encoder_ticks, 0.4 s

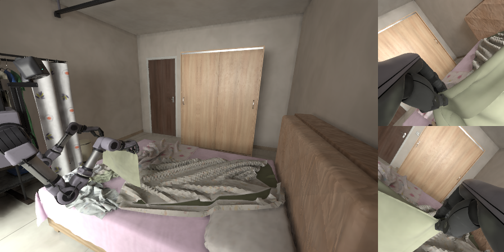R joints 17 7 123 15 -74 -4, 582 -259 918, 47 9 -88, 86 17 48, 0, tips 11 41 124, 21 50 125, 5 53 126, -11 47 122, -28 48 109. L joints 17 9 123 22 -75 -7, 580 246 918, 46 -14 -88, -84 26 -48, 0, tips 12 -39 125, 21 -51 126, 5 -54 127, -11 -47 122, -28 -48 109. Torso joints 322. Base. Camera 6 -1201 1380, 76 60 -25, 62 -79 1
2244,2128,3443,2223,1205,2006,0,11,41,124,21,50,125,5,53,126,-11,47,122,-28,48,109,2246,2150,3446,2303,1200,1974,0,12,-39,125,21,-51,126,5,-54,127,-11,-47,122,-28,-48,109,322,0,0,2048

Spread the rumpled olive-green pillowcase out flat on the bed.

2244,2128,3443,2224,1206,2006,0,20,76,106,19,30,116,5,42,120,-11,48,122,-28,49,109,2246,2150,3446,2303,1200,1974,1,19,-75,106,19,-29,115,5,-40,120,-11,-48,122,-29,-48,109,322,0,0,2048
